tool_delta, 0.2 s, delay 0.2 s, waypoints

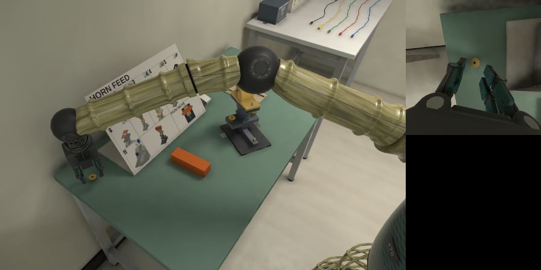R -345 715 554, -9 99 14, 85 0 53, 40. Base. Camera 781, 1 70 71, 100 -1 0

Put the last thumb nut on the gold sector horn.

R500500501500500500499 B500500500
